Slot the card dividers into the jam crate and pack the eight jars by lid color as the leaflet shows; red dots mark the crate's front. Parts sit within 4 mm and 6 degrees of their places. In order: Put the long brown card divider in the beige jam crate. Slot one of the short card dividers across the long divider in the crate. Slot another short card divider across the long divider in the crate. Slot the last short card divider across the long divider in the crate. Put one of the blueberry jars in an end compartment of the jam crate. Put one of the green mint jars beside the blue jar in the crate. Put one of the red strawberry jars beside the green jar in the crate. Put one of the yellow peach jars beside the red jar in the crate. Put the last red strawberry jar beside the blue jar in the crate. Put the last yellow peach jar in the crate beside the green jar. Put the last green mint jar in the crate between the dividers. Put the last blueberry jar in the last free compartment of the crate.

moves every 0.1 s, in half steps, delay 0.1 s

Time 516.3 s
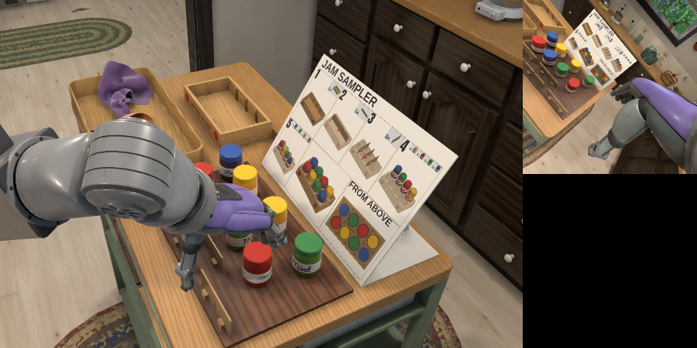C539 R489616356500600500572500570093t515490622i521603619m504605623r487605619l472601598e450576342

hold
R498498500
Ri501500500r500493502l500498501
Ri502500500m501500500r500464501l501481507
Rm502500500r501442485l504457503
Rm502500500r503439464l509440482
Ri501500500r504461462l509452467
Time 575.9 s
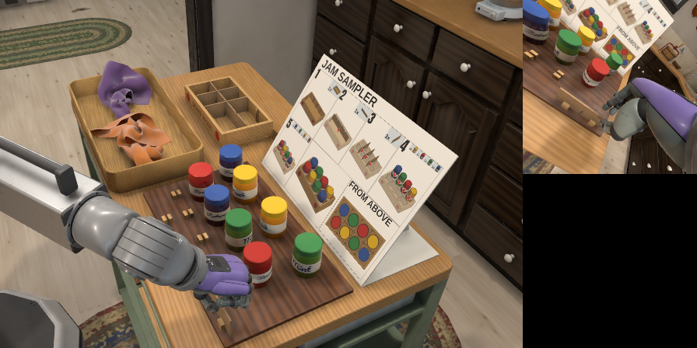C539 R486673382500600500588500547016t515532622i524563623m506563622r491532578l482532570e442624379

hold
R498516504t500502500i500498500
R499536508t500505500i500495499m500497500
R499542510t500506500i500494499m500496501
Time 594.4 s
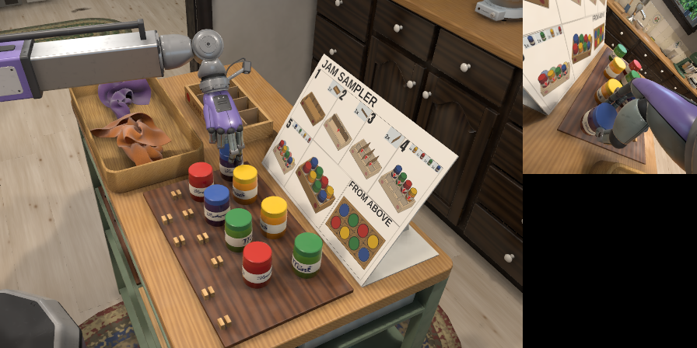C539 R485669484500600500535500406045t515516622i524576623m507576623r492529569l484530560e447618503

R498424502500494500500
R497432518500492500500r500500497l500501499
R493446541500488500500
R491462571500484500500
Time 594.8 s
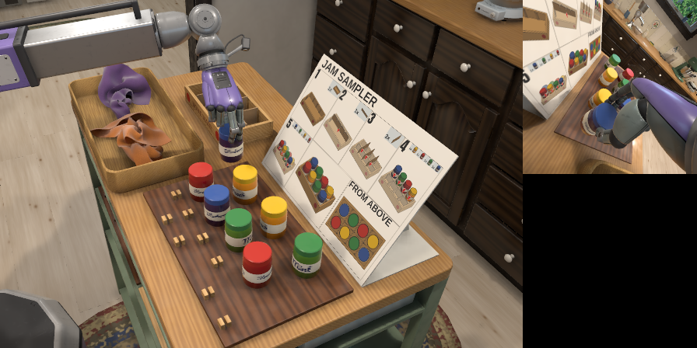C539 R485654488500600500540500408045t515516622i524576623m507576623r492528565l483531557e446607506

R489476595500480500500t501522495r499501498l501500500
R490486609500478500500
R491492613500476500500
R489496613502476500500
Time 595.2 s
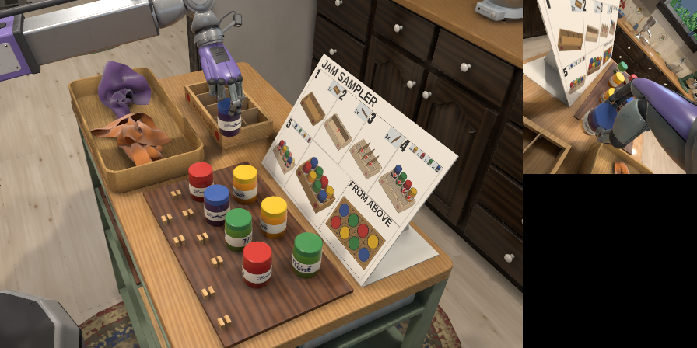C539 R483651506500600499552500414045t515516622i524576623m507576623r492529565l483531557e442604523

R489498611502476500500
R489496611502476500500
R487496615502476500500
R485498616502476500500
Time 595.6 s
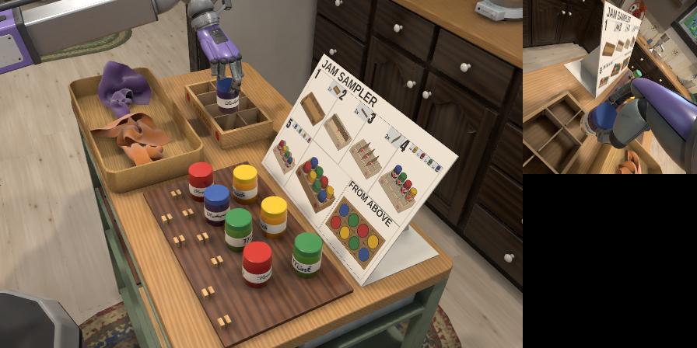C539 R481651534500600500567500426045t515516622i524576623m507576623r492529565l483531557e437604540

R485500614500476500500
R487498613500476500500
R486498609502478500500
R484502606502480500500
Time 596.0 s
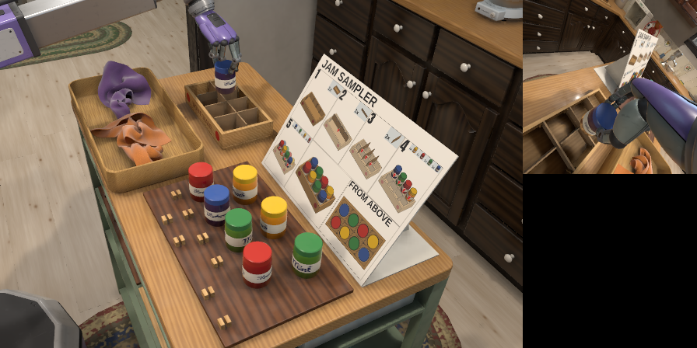C539 R479651555499600499578500437045t515516622i524576623m507576623r492529565l483531557e434604558

R485506595502486500500
R490512575502492500500
R494516551
R496524524
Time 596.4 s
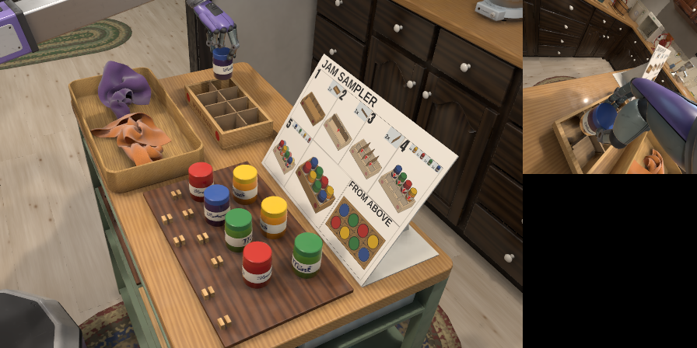C539 R476654573499600500583500444045t515516622i524576623m507576623r492529565l483531557e431607571

R498524506
hold
hold
hold
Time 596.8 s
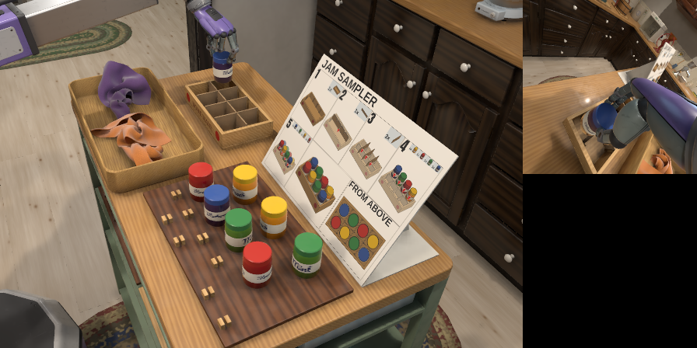C539 R476658575499600500583500444045t515516622i524576623m507576623r492529565l483531557e431610572

hold
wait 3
R500496496
hold
hold
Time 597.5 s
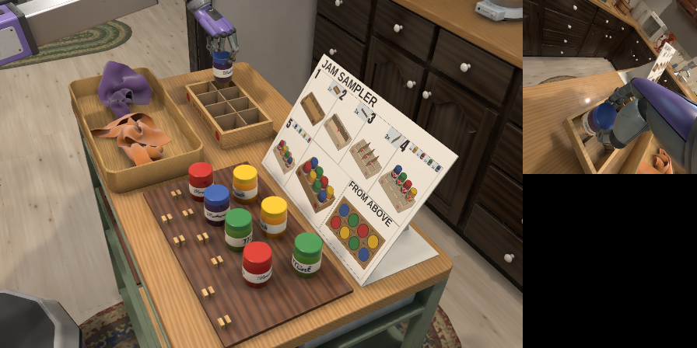C539 R476658575499600500583500444045t515516622i524576623m507576623r492529565l483531557e431610572

hold
R500510494
R501524492t503522495m499488496r500500498
R501536492
R502540496
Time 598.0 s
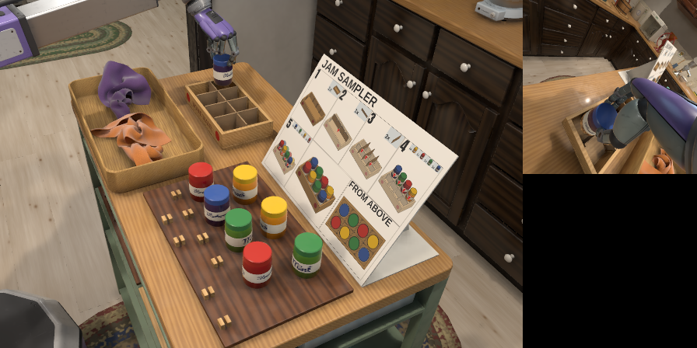C539 R476661574499600500583500444045t515516622i524576623m506575623r492529564l483531557e432614571

R500540496
R498534498
R498526498
R500516500t500522495m500489497
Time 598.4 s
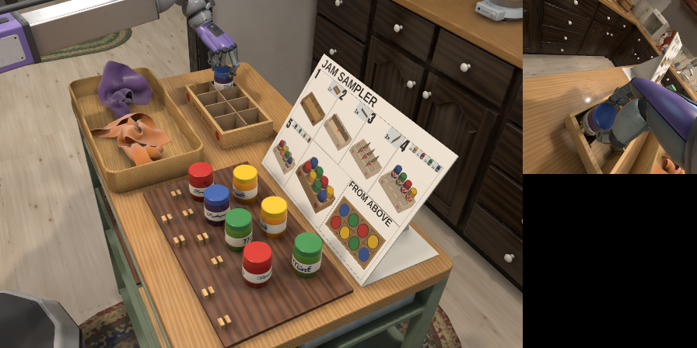C539 R476670574499600500583500444045t516515622i524576623m506575623r492529564l483531557e432621571

R500506500
hold
hold
hold
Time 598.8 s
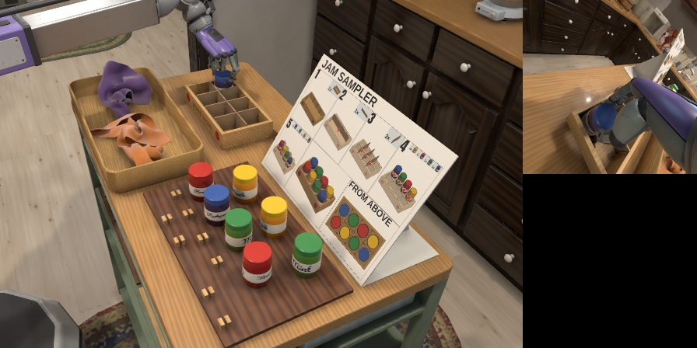C539 R477672574500600500583500444045t515515622i524575623m506575623r492529564l483531557e432622571

R500500496t500511498i499495499m500494498r500500499
Rt501500500i500501500m500499500r500499500l501500500
R498500496t500499500m500501500r499500500l499500500
R498498498r500500499l499500500
Rt499499500i500501500m500501500r500501500l500500501
